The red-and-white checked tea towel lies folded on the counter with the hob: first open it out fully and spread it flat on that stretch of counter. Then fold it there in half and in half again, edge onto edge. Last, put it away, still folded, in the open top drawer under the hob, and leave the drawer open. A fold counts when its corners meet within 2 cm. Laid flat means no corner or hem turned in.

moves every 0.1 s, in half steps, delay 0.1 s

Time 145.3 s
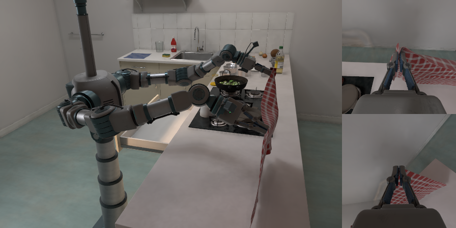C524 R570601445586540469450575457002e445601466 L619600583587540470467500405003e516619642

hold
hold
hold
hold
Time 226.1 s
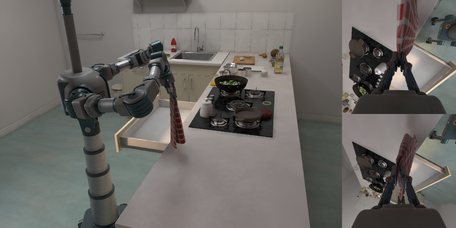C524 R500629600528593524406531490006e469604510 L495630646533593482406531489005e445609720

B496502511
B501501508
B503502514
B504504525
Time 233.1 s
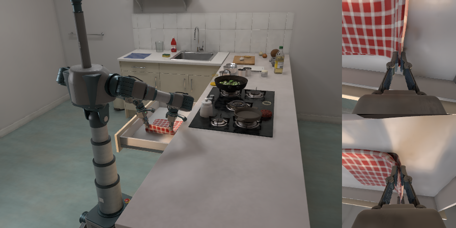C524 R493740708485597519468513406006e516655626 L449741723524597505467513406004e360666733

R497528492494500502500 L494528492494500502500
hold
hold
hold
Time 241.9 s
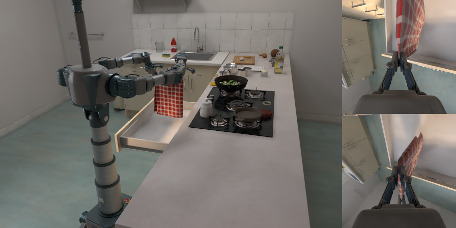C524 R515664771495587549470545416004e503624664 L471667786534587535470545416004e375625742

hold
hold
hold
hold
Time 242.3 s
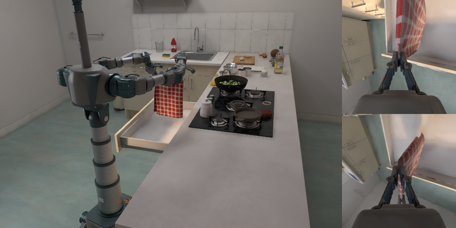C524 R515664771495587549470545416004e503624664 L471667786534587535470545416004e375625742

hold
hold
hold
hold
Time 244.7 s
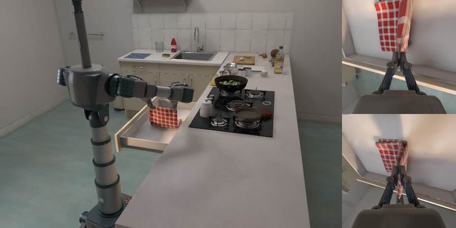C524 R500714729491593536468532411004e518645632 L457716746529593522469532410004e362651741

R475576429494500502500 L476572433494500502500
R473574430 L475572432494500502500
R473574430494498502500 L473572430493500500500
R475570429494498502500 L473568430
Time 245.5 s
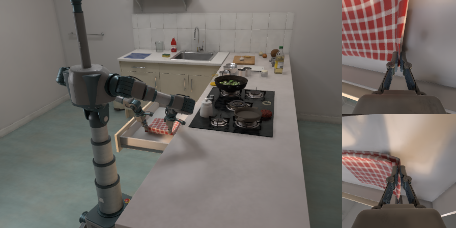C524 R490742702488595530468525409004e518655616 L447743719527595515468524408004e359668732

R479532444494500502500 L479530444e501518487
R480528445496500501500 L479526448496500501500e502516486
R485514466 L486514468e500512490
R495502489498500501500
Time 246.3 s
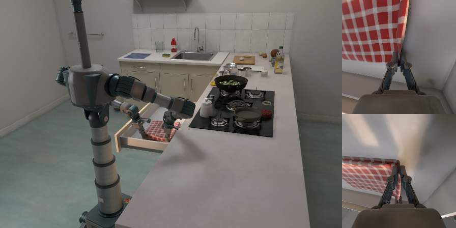C524 R487748691487596526467521408004e518656611 L444749709526596512468521408004e358672730

hold
hold
R500498500
hold
hold
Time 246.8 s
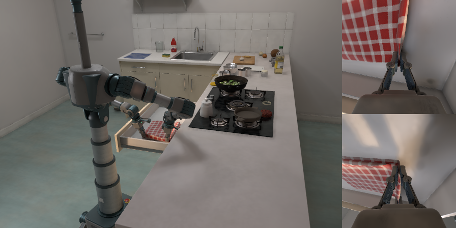C524 R487748692487596526467521408004e518656611 L444749709526596512468521408004e358672730

R497496500
hold
R496496495500500500513 L496498495500500500512
R495494489 L495496489
R494492485500500500526 L494494485500500500525
R491492484 L493492483
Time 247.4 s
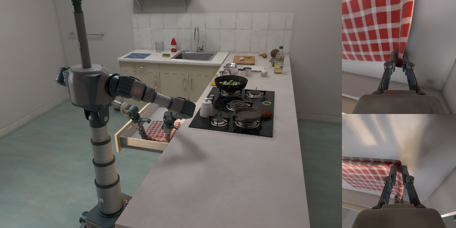C524 R487748690487596526467521408020e518656610 L443749707526596512468521408019e358672729

R491492484499500498525 L491492484500500500526
R494492485 L491492484
R497474492496500501500 L495474489496500501500
R500442507488500504500e512470516 L498442497488500504500
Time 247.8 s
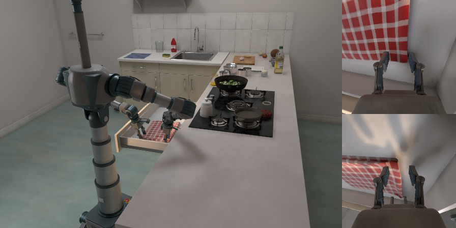C524 R486747687487596525467520408051e519655608 L442747704526596512468520408051e357672730

R501418519486500505500 L500418507485500503500
R504412522491500504500 L503412515
R504410522498500501500 L505410516
R504408522503500498500 L504410519503500500500
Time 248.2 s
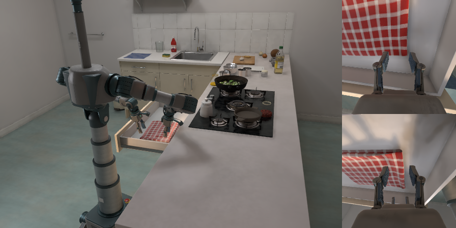C524 R487730691485597519467513407051e522647610 L443731706524597505467513406051e357664735

R504410522506500498500 L504412519507500500500
R504412522506500498500 L505412521508500497500
R507412522506500498500 L505412521508500497500
R504412522506500498500 L504412522507500500500
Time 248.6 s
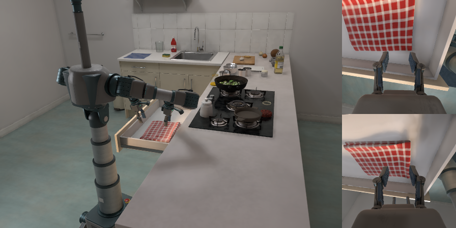C524 R489709696486596524467518407051e524640609 L444710711526596510468518407051e358655740

R503432518506500498500 L503430518504500499500
R500466507e504482505 L500466507
Re501494504 L498492501
hold
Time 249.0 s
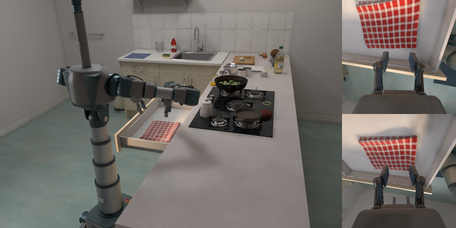C524 R489700698487596526467521408051e525636610 L445701713526596512468520408051e359651742

R497498500
hold
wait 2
L499498498
hold
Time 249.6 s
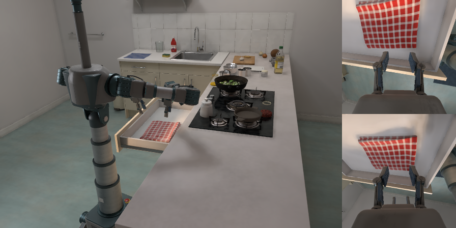C524 R489700698487596526467521408051e524637610 L445701713526596512468520408051e359651742

L497498500
L497498500
hold
R497498502500498497497
R500506517503486490500
R505514534504476485500
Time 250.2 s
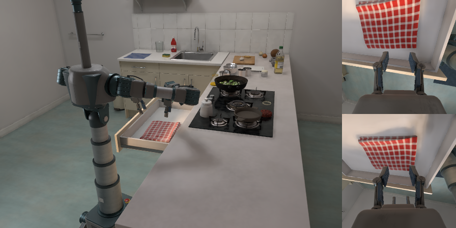C524 R490701700489596527472523407048e524637611 L445701713526596512468520408051e359651742

R505516541506470481500
R506516542506470481500
R506516542506470481500
R505516541507470480497
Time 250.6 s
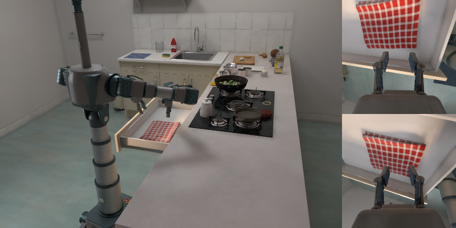C524 R492706709496596528497528404048e523639620 L445701714526596512468520408051e359651742

R505518541506470478500
R505518541506470478496
R508516541507470480500
R507516540507470480500
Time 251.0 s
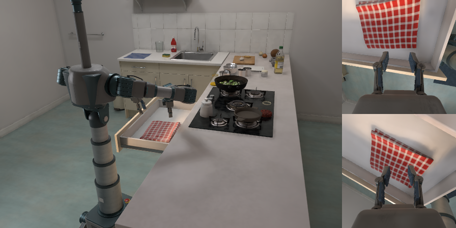C524 R494711718503595533523531408044e520641627 L445701714526596512468520408051e359651742

R506516538506470481500
R506516538506470481500
R506518538507470480500
R506518538507472480496
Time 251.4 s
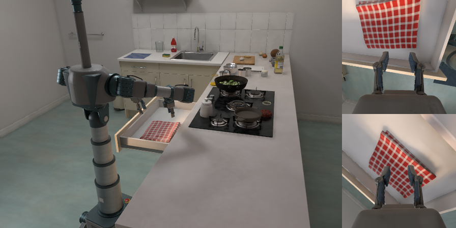C524 R496714726508592537545530416044e518643634 L445701714526596512468520408051e359651742

R506518535507472480500
R506520535506470481500e487502529
R509528546503470480500
R514536557500470480496
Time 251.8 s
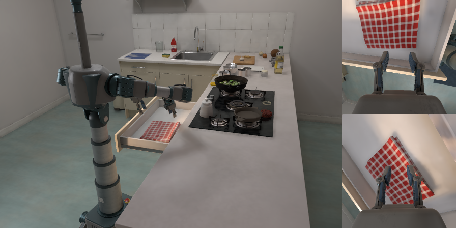C524 R498720735513589543566525429040e515644641 L445701714526596512468520408051e359651742

R515544561499468481500
R514548559499468481500
R514550557499470481500
R516552553499470481496
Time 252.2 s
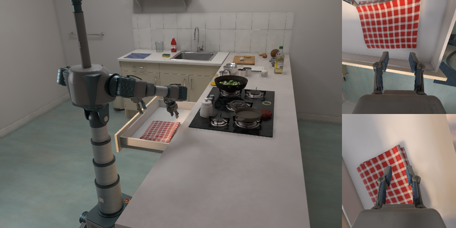C524 R502732750515588545585512449036e506649653 L445701714526596512468520408051e359651742

R516550553499470481500
R514546549499472481500
R507528530501482487500
R502506509501494494500
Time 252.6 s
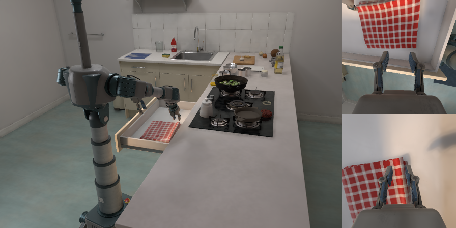C524 R506742760516587547594500467032e493655664 L445701714526596512468520408051e359651742

hold
hold
hold
hold
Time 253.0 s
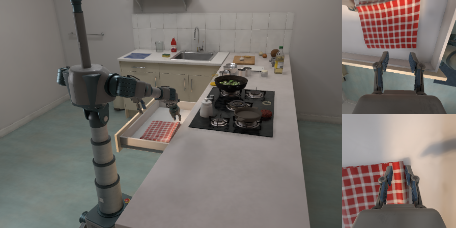C524 R506742760517586547594500467032e493655664 L445701714526596512468520408051e359651742

R496496495
R495496494
hold
hold
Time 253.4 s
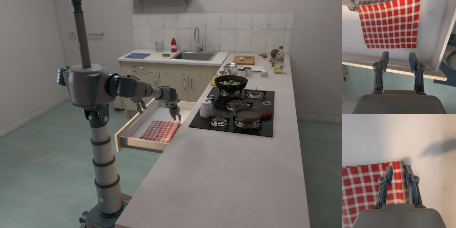C524 R506742760517586547594500467032e493655663 L445701714526596512468520408051e359651742

hold
R505512494500500500496
R513528491
R508528491
R504520495
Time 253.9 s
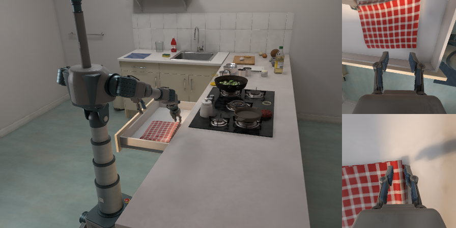C524 R508746759516587547594500467028e490658664 L445701714526596512468520408051e359651742

R498514497
R495508496500500500493
R492502496
R492498499500500497492
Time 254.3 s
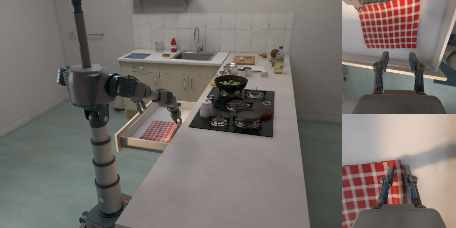C524 R508750759516587547594501467021e487661665 L445701714526596512468520408051e359651742

R489496498
R489496498
hold
hold
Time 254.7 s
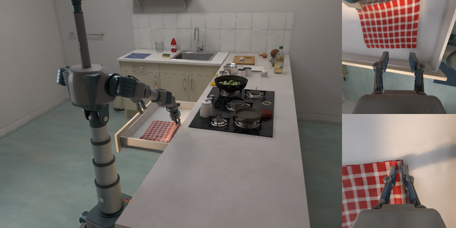C524 R506750760517586547594500467013e486661666 L445701714526596512468520408051e359651742

hold
R501494494500500500511
R507494492500500500517
R507496492
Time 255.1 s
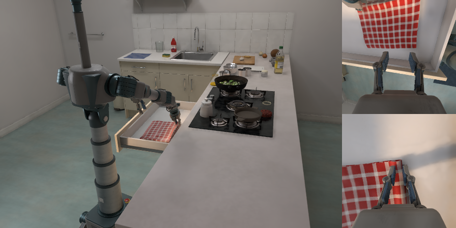C524 R507750759517586547594500467030e486661666 L445701714526596512468520408051e359651742

R504498492
R501502494
R501506494
hold
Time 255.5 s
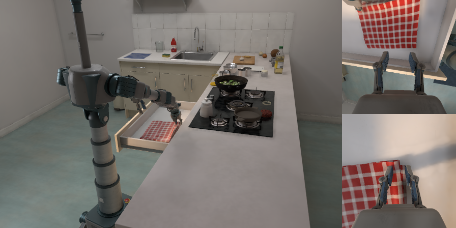C524 R508750759516586548594500467030e486661666 L445701713526596512468520408051e359651742

hold
hold
R498494494
R496486495499502498506
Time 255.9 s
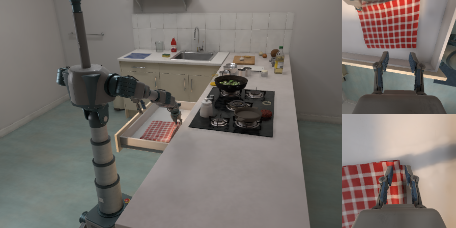C524 R508750759516586548594500467030e486661665 L445701714526596512468520408051e359651742

R495482496
R492482499500500500506
R490492497
R490500497
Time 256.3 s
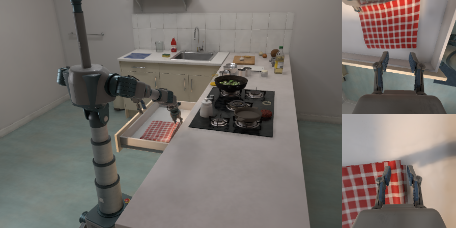C524 R507749759517587547594500467040e488659665 L445701714526596512468520408051e359651742

R493506498
R494506499500500500490
R490502497
R489496498500500500481
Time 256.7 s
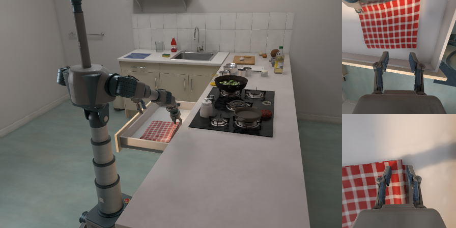C524 R506750760516587547594501467030e486661666 L445701714526596512468520408051e359651742

R489496498
R487496499
hold
R492496496
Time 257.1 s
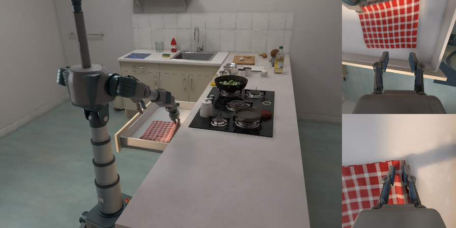C524 R505750760516587547594500467020e485661666 L445701714526596512468520408051e359651742

hold
hold
R493494498500500500492
R492492499500500500490
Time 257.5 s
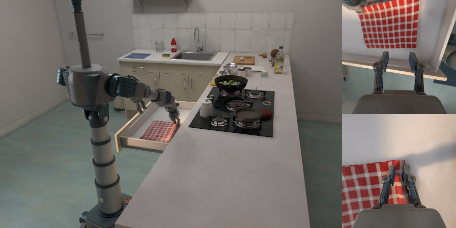C524 R504750760516587547594500467020e485661666 L445701714526596512468520408051e359651742

R492492499502500499490
R493492498500500497494
R495494496500500500495
hold
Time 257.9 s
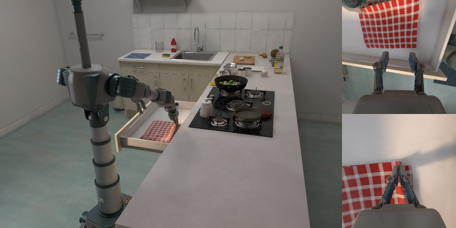C524 R503750761517587547594500467002e486660667 L445701714526596512468520408051e359651742

R496496495500500500500
hold
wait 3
R496494495
R496492495
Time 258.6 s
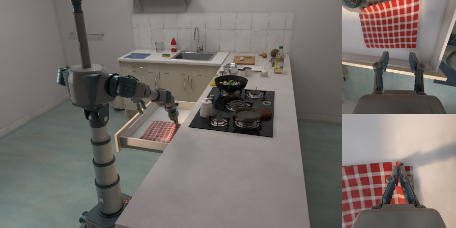C524 R503750761517587547594500467002e486660666 L445701714526596512468520408051e359651742

hold
hold
hold
R499486496
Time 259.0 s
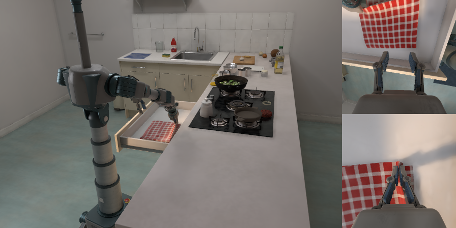C524 R503749761517587547594500467002e486660666 L445701714526596512468520408051e359651742

R501476494
R507476490
R512484486
R518494484
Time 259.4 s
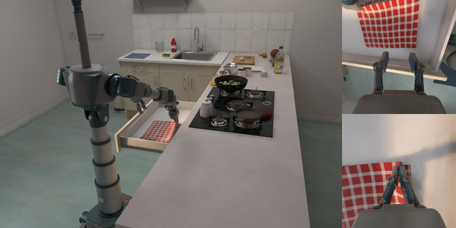C524 R506746759517587547594500467002e491658664 L445701714526596512468520408051e359651742

R517500485
hold
R501498494
hold
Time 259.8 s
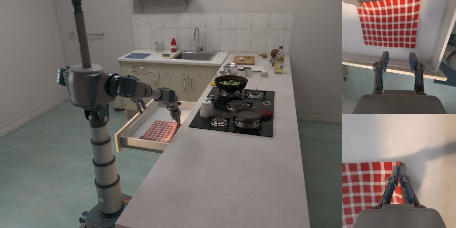C524 R508747758517587547594500467002e492658663 L445701714526596512468520408051e359651742

hold
R498500497
R498506497
R499506496
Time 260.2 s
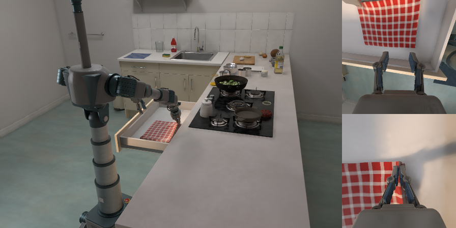C524 R508749758517587547594500467002e490659664 L445701714526596512468520408051e359651742

R501502494
R502498493
R504496492
hold
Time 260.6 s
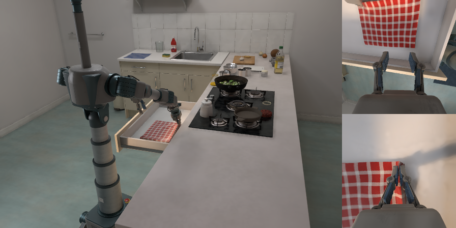C524 R509749757517587547594500467002e490659663 L445701714526596512468520408051e359651742

hold
hold
hold
R498494497e501504502 L497496500e502498503
Re509506498 Le504502505
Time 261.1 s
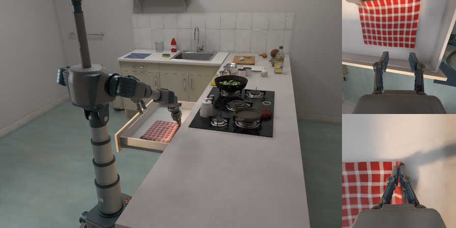C524 R509749757517587547594500467002e491660663 L445701714526596512468520408051e359651742

R499494496e515508497 L499496498e504510505
Re519510496 Le505514504
Re521514495 Le506516505
R498494497e521516495 Le505518506
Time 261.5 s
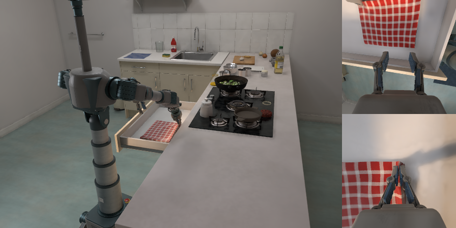C524 R509749757517586547594500467002e496661661 L445701714526596512468520408051e360653743

Re521516495 Le506520505
Re519518496 Le506522505
Re518518497 Le506522505
R497494500e515518497 Le506520505
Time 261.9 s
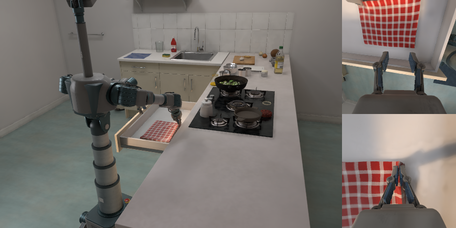C524 R509749757517587547594500467002e501664659 L445701714526596512468520408051e361658744

Re512518499 Le506518505
R497496500e508516501 Le505516504
Re506514501 L496498498e504514502
L496500498e506508501
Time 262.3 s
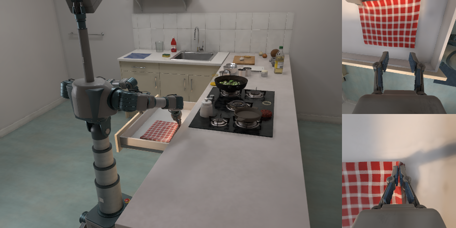C524 R509749757517587547594500467002e505667658 L445701714526596512468520408051e362661745

R496498498 Le501504502
hold
hold
L500500503502498499500
